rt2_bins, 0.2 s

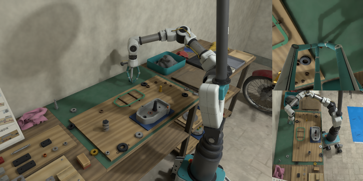R 679 -153 26, 1 -3 -100, 41 -91 3, 1, tips 0 -6 197, 7 2 199, -7 3 199. Base. Camera -42 1008 872, 42 -71 -56, -85 -53 3

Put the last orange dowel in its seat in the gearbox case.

0 128 128 130 129 129 128 255 128 128 128 128 128 128 128 128 128 128 128 128
